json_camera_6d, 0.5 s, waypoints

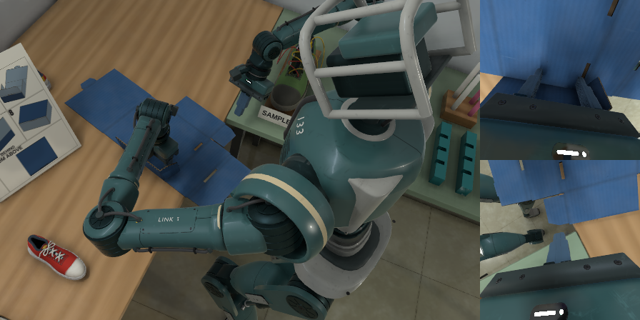R -1 -140 1270, -35 74 58, -79 -56 24, 0. L -222 6 1193, -13 54 83, 78 57 -25, 65. Base. Camera 1838, 13 -54 -83
{"right": {"position": [-0.001, -0.140, 1.270], "rotation": [-0.504, 0.377, -0.777, -0.791, -0.562, 0.241], "gripper": 0.000}, "left": {"position": [-0.222, 0.006, 1.193], "rotation": [0.608, -0.617, 0.500, 0.782, 0.572, -0.247], "gripper": 0.065}, "base": [0.000, 0.000, 0.000]}

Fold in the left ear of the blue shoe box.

{"right": {"position": [-0.002, -0.140, 1.270], "rotation": [-0.507, 0.377, -0.775, -0.790, -0.563, 0.242], "gripper": 0.000}, "left": {"position": [-0.221, 0.023, 1.183], "rotation": [0.616, -0.608, 0.501, 0.776, 0.579, -0.251], "gripper": 0.065}, "base": [0.000, 0.000, 0.000]}
